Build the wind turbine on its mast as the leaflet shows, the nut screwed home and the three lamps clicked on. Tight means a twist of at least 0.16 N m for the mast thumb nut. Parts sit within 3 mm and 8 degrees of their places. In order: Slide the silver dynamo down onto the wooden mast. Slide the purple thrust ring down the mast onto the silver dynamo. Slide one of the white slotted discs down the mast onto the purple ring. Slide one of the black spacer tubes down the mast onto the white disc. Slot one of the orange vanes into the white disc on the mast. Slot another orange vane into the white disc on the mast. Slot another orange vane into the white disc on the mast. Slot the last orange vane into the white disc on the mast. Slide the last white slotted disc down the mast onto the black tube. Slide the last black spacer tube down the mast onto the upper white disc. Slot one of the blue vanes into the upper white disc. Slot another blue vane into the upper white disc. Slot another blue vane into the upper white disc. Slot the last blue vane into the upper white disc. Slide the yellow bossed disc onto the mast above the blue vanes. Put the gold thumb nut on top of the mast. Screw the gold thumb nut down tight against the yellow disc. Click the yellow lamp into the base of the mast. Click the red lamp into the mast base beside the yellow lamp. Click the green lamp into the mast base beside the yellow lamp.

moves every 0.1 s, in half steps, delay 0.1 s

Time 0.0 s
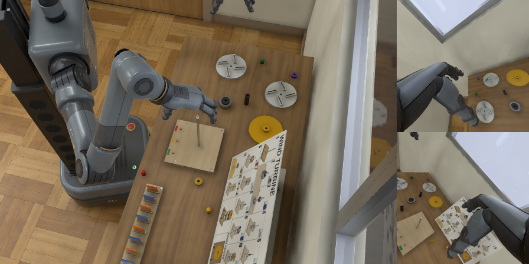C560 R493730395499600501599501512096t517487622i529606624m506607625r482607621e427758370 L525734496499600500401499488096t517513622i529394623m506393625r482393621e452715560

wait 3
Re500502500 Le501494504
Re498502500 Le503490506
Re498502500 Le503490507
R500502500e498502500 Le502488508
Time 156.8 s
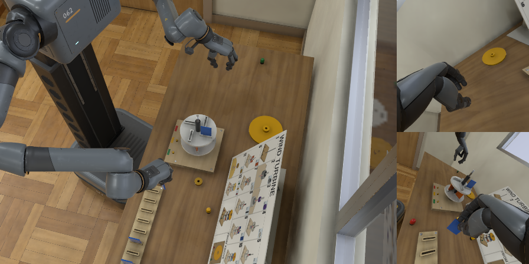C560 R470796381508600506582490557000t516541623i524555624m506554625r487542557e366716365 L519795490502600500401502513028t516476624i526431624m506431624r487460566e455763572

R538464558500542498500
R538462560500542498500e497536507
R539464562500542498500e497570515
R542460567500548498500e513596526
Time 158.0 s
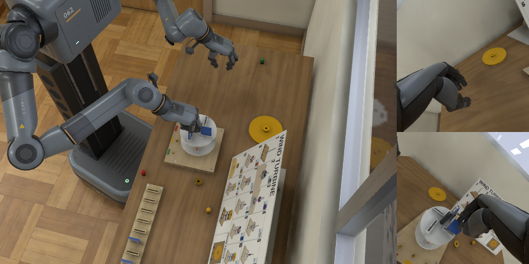C560 R491784416511599499597489481000t516541623i524555624m506554624r486542557e382749378 L519795490502600500401502513028t516476624i526431624m506431624r487460566e455763572

hold
hold
R500498500510496498500
R500496498518494499500
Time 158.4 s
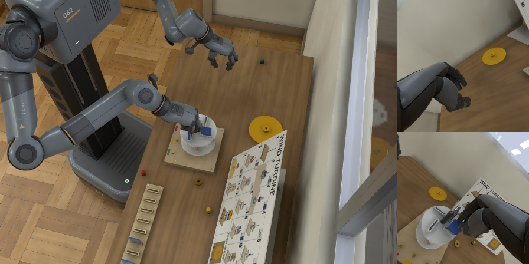C560 R491784417512599500598489481000t516541623i524555624m506554624r486543556e381748378 L519795490502600500401502513028t516476624i526431624m506431624r487460566e455763572

R499500496514496499500
R500508498506498499500
R502508500
R502504500
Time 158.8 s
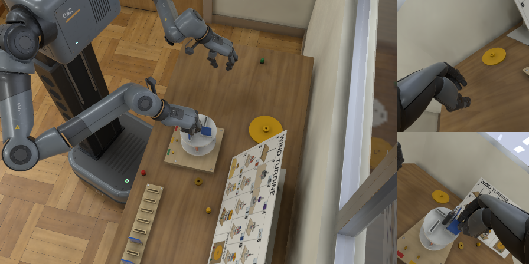C560 R491785416512599508598489483000t516541623i524555624m506554624r486543556e379748378 L519795490502600500401502513028t516476624i526431624m506431624r487460566e455763572

hold
R500502502
R499502504
R496500503
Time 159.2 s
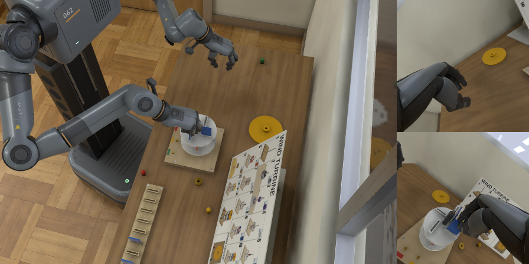C560 R491785416513599508598489483000t516541623i524555624m506554624r486543556e379748378 L519795490502600500401502513028t516476624i526431624m506431624r487460566e455763572

R496500501
R498502498
R500504500
R500504500
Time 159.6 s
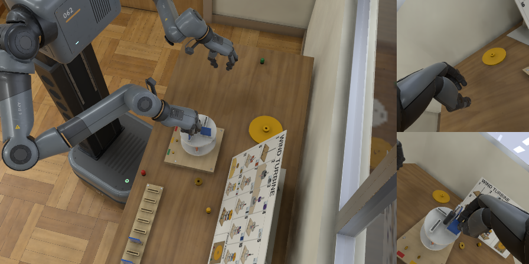C560 R491785416513599508598489483000t517541623i524555625m506554624r486543556e379748378 L519795490502600500401502513028t516476624i526431624m506431624r487460566e455763572

R500504502
hold
hold
hold
